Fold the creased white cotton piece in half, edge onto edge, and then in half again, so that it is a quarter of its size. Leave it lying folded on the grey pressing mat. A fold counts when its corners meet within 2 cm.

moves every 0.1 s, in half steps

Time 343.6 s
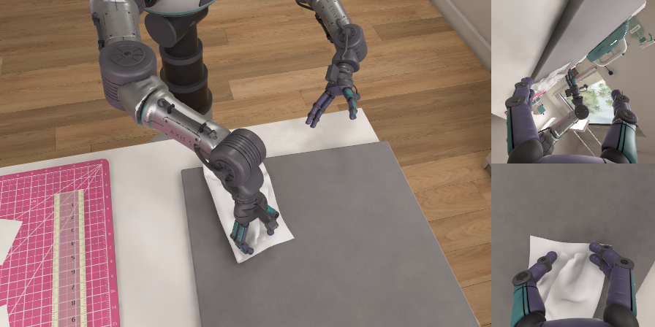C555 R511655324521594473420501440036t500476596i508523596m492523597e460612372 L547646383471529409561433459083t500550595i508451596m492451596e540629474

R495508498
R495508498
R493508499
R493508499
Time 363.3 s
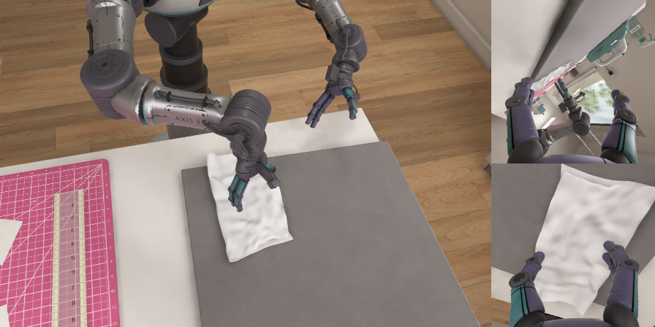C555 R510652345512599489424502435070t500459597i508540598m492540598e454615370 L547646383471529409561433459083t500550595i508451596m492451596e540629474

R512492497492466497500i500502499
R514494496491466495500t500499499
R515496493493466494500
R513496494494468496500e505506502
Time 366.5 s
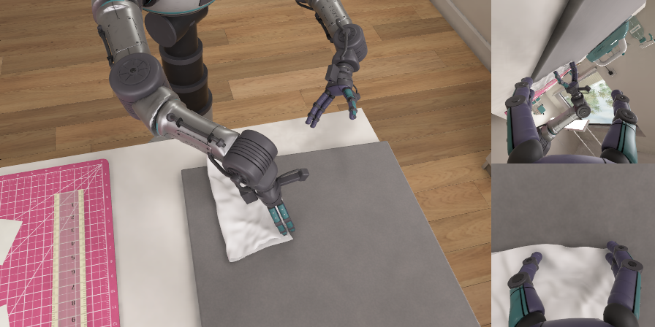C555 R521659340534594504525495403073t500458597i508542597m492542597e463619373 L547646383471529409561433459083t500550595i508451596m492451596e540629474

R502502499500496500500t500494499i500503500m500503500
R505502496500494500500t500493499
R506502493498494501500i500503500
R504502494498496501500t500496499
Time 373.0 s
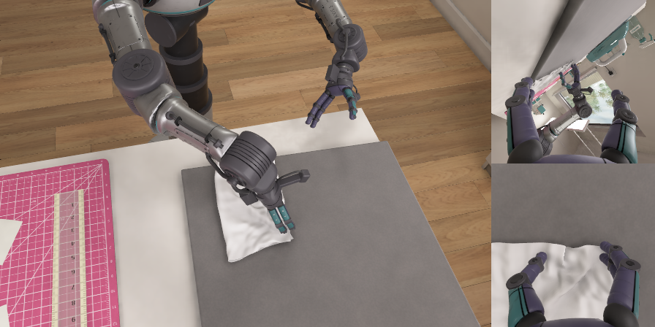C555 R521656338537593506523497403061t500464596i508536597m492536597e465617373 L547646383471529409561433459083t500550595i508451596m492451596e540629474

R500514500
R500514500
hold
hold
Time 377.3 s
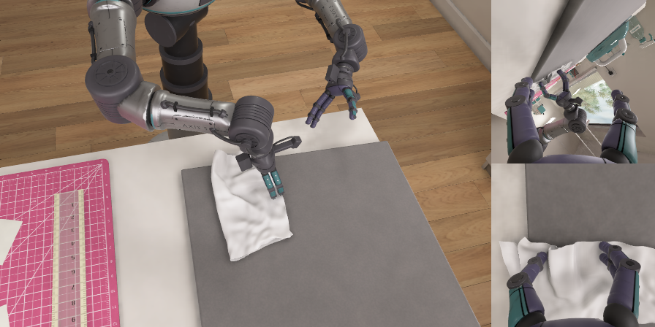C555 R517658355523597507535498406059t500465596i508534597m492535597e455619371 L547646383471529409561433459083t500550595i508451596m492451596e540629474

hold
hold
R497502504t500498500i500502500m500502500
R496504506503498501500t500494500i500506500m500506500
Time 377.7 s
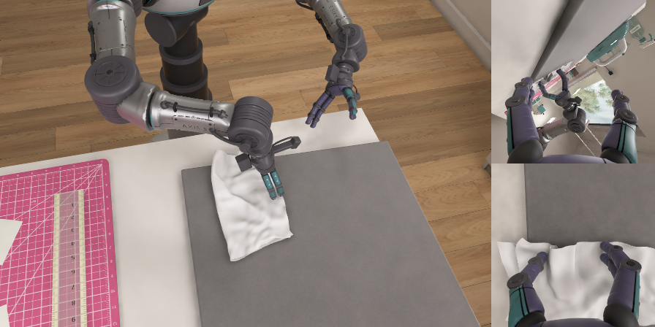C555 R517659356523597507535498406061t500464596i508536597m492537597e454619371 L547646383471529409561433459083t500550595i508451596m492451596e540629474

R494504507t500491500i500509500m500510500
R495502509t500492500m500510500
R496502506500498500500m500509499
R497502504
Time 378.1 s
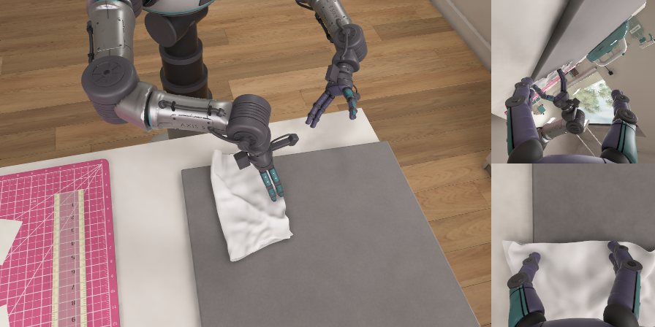C555 R516659357523597507536498407078t500456597i508544597m492547596e453619370 L547646383471529409561433459083t500550595i508451596m492451596e540629474

R497502504t500499499
Rm500498500
Rm500496501
hold
Rt500498500m500496501
Rm500495502
hold
Rm500494502
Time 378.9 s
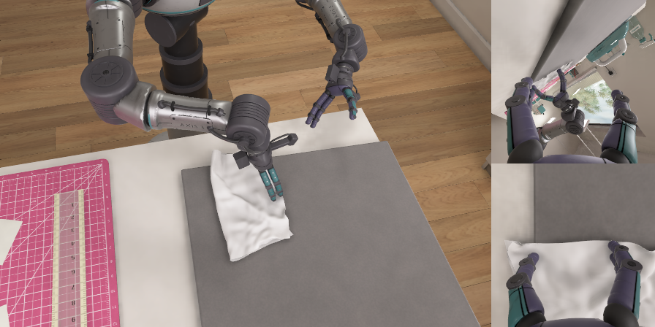C555 R516659357523597507536498407080t500454596i508544597m492547596e453619370 L547646383471529409561433459083t500550595i508451596m492451596e540629474

hold
Rm500493501
Rt500501500
hold
Rm500494501
R500500500m500494502
R500494500
R501486502m500495502
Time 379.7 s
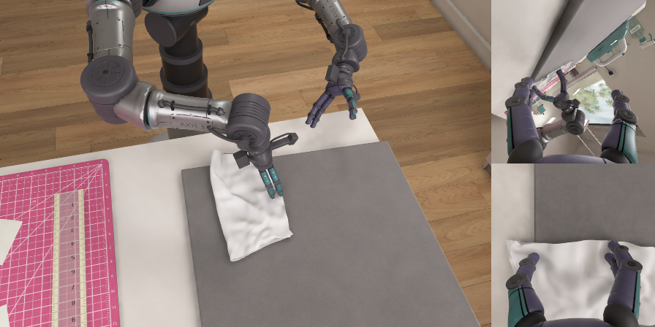C555 R516658357523597507536498407076t500455596i508544597m492540598e453619370 L547646383471529409561433459083t500550595i508451596m492451596e540629474

R500480504m500499501
R498478505m500503499
R499484503m500504499
hold
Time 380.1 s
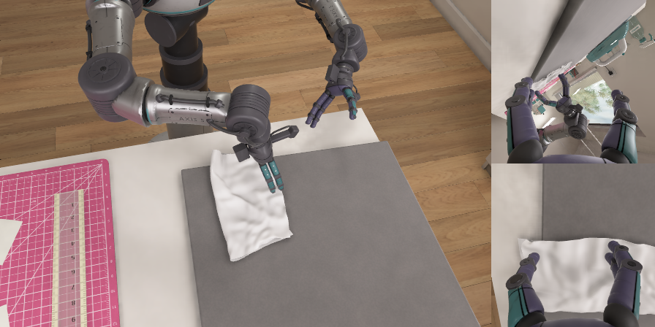C555 R515655358523597507536499407076t500455596i508544597m492542597e453617370 L547646383471529409561433459083t500550595i508451596m492451596e540629474

hold
hold
R500496509494502501500t500504500i500498500m500498500
R497494517487506501500t500508500i500494500m500494500e493504499
R495494522483508501500t500510500i500491500m500491500
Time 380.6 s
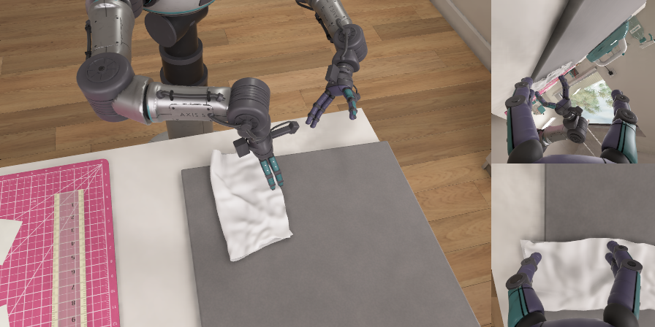C555 R515654360523597502534494406071t500459596i508541597m492541597e452617370 L547646383471529409561433459083t500550595i508451596m492451596e540629474

R494492525481510502500t500510500i500490500m500489500
R493492528479512503500t500508500i500489500m500489500
R495492531478512504500i500489500m500489500
R495492531475514503500t500504500i500490500m500490500
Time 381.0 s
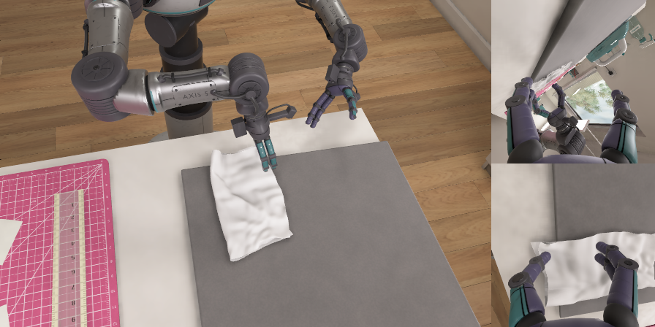C555 R514652366520597485527480406048t500469596i508529597m492528597e450616370 L547646383471529409561433459083t500550595i508451596m492451596e540629474

R492494530475514503500t500505500i500496500m500496500
R492494530475514503500t500507500i500496500m500496500
R493496528472514502500t500499500i500496499m500497499
R494502525472514502500t500510498i500488497m500489497
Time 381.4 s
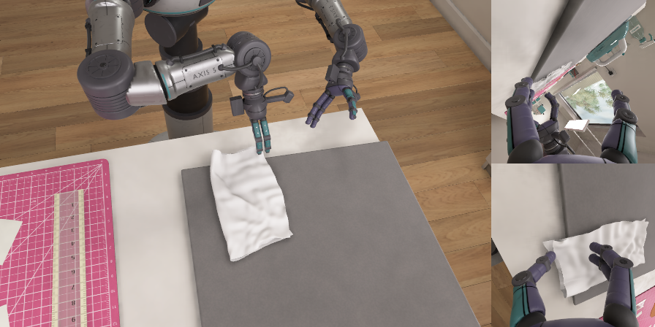C555 R512651372516592463517461410037t500474596i508523597m492522597e453615370 L547646383471529409561433459083t500550595i508451596m492451596e540629474

R496506524475514503500t500502500i500499500m500499500
R497508521475514503500t500508499i500497500m500497500
R497510517475514503500t500499501i500505501m500505501e529498504
R496514511477512502500e530494508
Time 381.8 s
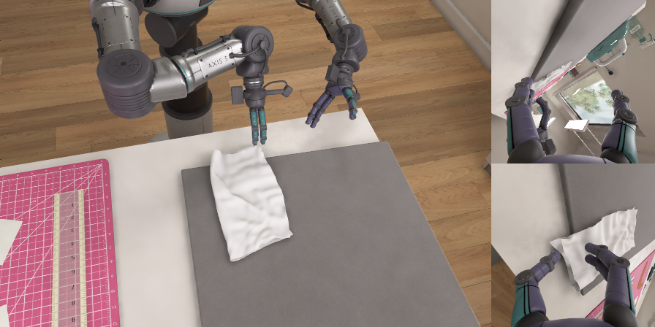C555 R511653376509583445508444418027t500480596i508519596m492519596e460616371 L547646383471529409561433459083t500550595i508451596m492451596e540630474

R499516507481510502500e528492507
R500516504484510503500t500499500e528494509
R499514503486508502500e520498506
R499508503491504500500
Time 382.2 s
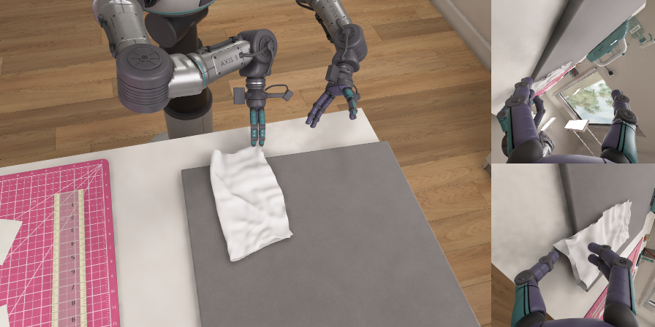C555 R511656377503575434504433425033t500478596i508522597m492522597e465615373 L547646383471529409561433459083t500550595i508451596m492451596e540629474

hold
hold
R493504499
R488506497e489492494
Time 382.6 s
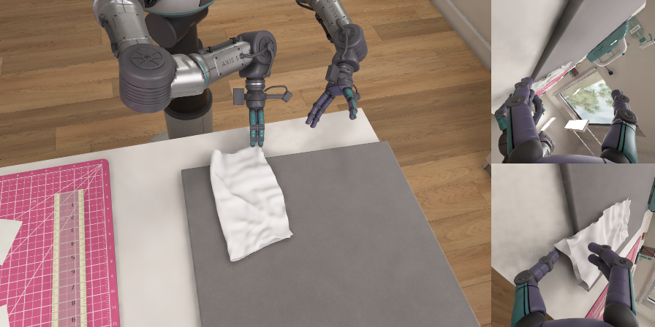C555 R510657377503574432503432426033t500478596i508522597m492522597e465615373 L547646383471529409561433459083t500550595i508451596m492451596e540630474

R488506493e489490496
R490506487e489494496
R493504485e488490497
R499500483e489490496
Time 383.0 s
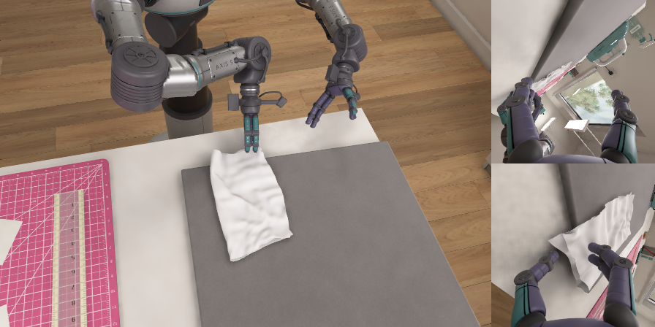C555 R508658374503574433503432426033t500478596i508522597m492522597e463613372 L547646383471529409561433459083t500550595i508451596m492451596e540629474

R503498483e492490497
R508500483e497490499
R511500486
R513500490
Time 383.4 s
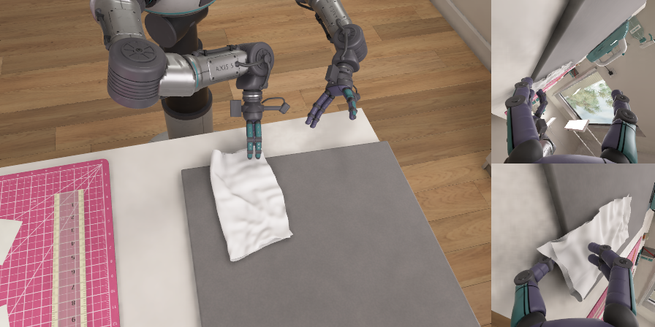C555 R510658370503574433503432426033t500478596i508522597m492522597e463611372 L547646383471529409561433459083t500550595i508451596m492451596e540630474

R510498493
R507498497
hold
hold
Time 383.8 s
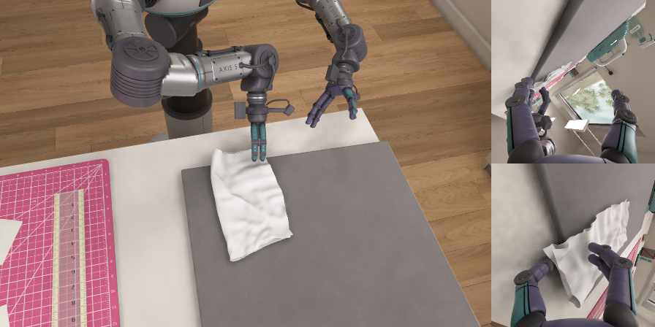C555 R512658369503574433503432426033t500478596i508522597m492522597e464611373 L547646383471529409561433459083t500550595i508451596m492451596e540629474

R500498500
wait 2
Rt500502500i500498500m500498500
Rt500505500i500495500m500495500
Rt500505500
Rt500505500i500495500m500495500
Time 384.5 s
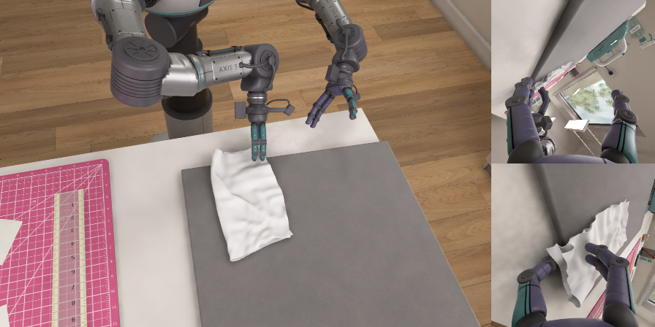C555 R512658369503574433503432426025t500482596i508518597m492518597e464611373 L547646383471529409561433459083t500550595i508451596m492451596e540630474

Rt500505500i500495500m500495500
Rt500505500i500495500m500495500
Rt500505500i500495500m500495500
Rt500505500i500495500m500495500
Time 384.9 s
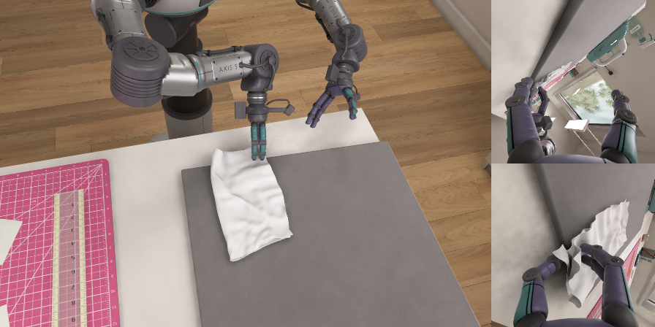C555 R512658369503574433503432426013t500488596i508512597m492512597e464611373 L547646383471529409561433459083t500550595i508451596m492451596e540630474

Rt500505500i500495500m500495500
Rt500505500i500495500m500495500
Rt500505500i500495500m500495500
Rt500505500i500495500m500495500
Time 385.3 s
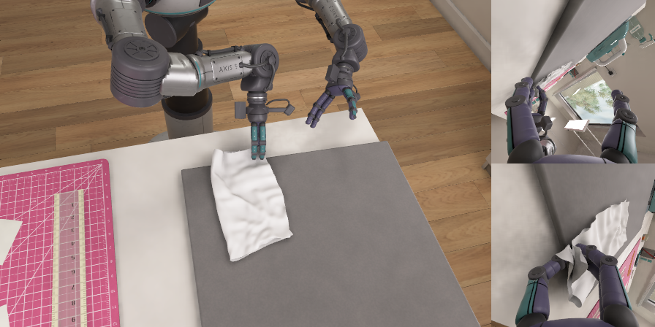C555 R512658369503574433503432426003t500492597i508507597m492507597e464611373 L547646383471529409561433459083t500550595i508451596m492451596e540629474

Rt500501500i500495500m500495500
Rt500500499i500495500m500495500
Ri500494500m500495500
Ri500494499m500494499
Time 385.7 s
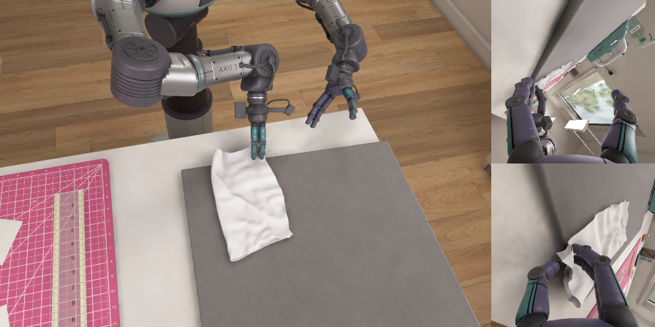C555 R512658369503574433503432426000t500491597i508502598m492503598e464611373 L547646383471529409561433459083t500550595i508451596m492451596e540629474

Rt500504499i500498499m500497499
Rt500510496i500495497m500495497
Rt500511496m500494497
hold
hold
hold
Rt500508496m500494497
Rt500506497i500496498m500496498
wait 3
R500490500504498500500
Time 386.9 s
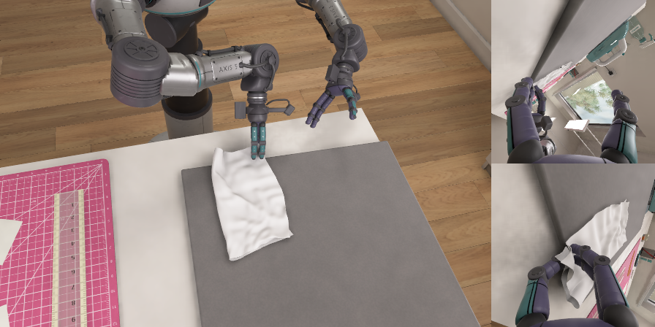C555 R512658369503574433503433426000t500492596i508502597m492503597e464611373 L547646383471529409561433459083t500550595i508451596m492451596e540629474

R501480497509496500500
R503474492512494501500
R503472488514492502500
R503472483516490501500
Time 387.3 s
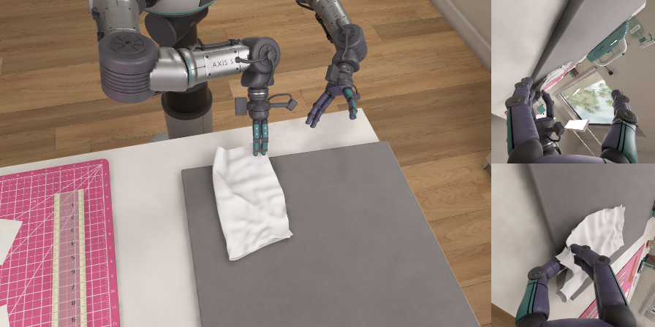C555 R512652367506580441508441420000t500492596i508502597m492503597e460608372 L547646383471529409561433459083t500550595i508451596m492451596e540629474

R506472480516490501500
R506474480516492501500
R507476477517492503500t500507498
R507478472517490503500m500495498
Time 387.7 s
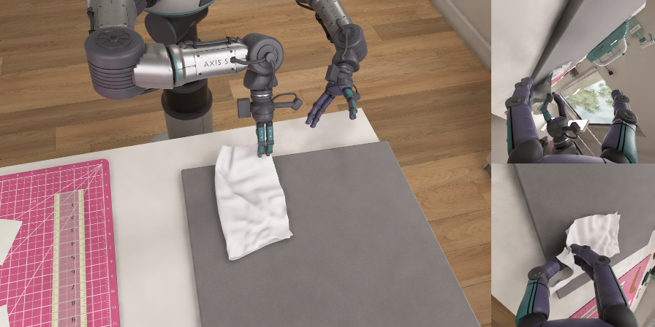C555 R514647362508587452515452414000t500492597i508502597m492503597e457605371 L547646383471529409561433459083t500550595i508451596m492451596e540630474

R505480469517490503500
R506484466517490503500t500507497
R509488467517490503500i500495498
R507492468517492503500t500507497
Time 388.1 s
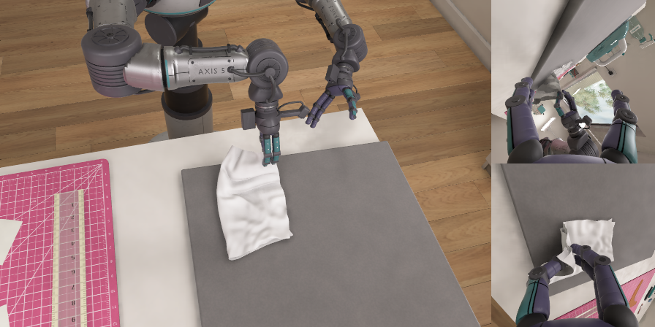C555 R516644355509593465522464409000t500493597i508502597m492503597e456604371 L547646383471529409561433459083t500550595i508451596m492451596e540630474

R507496468517492503500
R507500468516490506500
R507502468516490506500m500494497
R506504471511492504500
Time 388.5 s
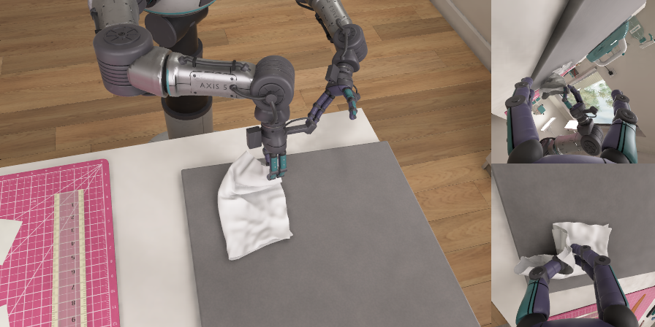C555 R517644348507597477530476408000t500493597i508502597m492503597e460605372 L547646383471529409561433459083t500550595i508451596m492451596e540629474

R505506473505492502500t500508496
R505510478503492501500i500494497
R506512480503494501500m500494497
R505510482500494500500
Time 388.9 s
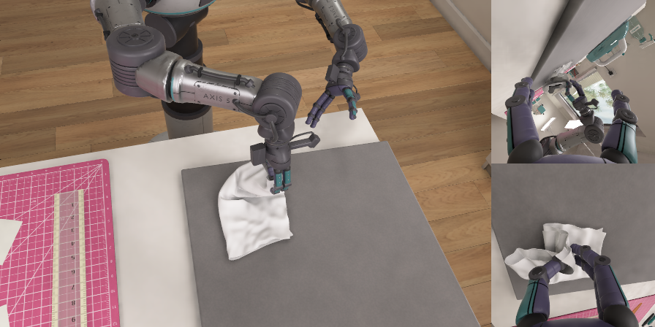C555 R519646343508598480535479409000t500493596i508502597m492503597e464606373 L547646383471529409561433459083t500550595i508451596m492451596e540629474

R503510483
R501508488500496500500
R501504493t500509496
R501502497m500493497
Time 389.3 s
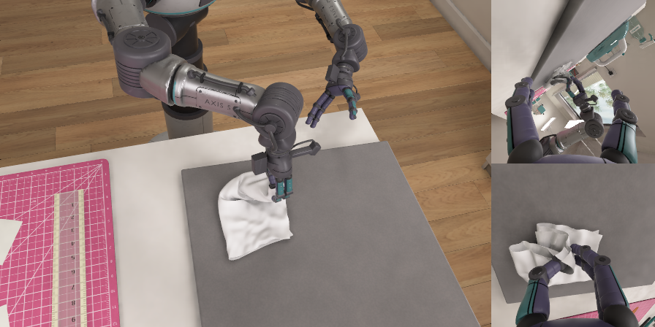C555 R519648341508598480537479410000t500493596i508502597m492503597e466607374 L547646383471529409561433459083t500550595i508451596m492451596e540629474

Ri500494497
hold
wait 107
R502502495
R501504488499500498500
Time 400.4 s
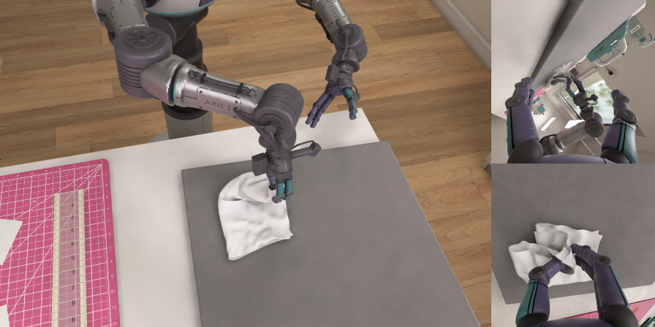C555 R519648340508598480537479410000t500493596i508502597m492503597e467607374 L547646383471529409561433459083t500550595i508451596m492451596e540629474

R502508486
R503512483499498498500
R504516485
R505518487501500497500
